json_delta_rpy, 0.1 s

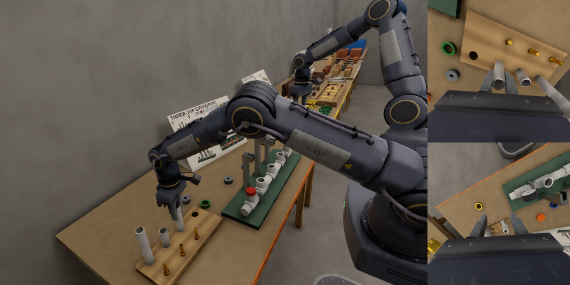R 445 -421 241, 0 0 -100, 36 93 0, 52. L 633 293 97, 0 0 -100, -26 97 0, 24. Base. Camera 182 667 628, 53 -72 -45, -83 -55 -9

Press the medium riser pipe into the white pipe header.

{"left": {"position": {"x": -6.4, "y": -11.9, "z": 15.2}, "grip": 0.13}}
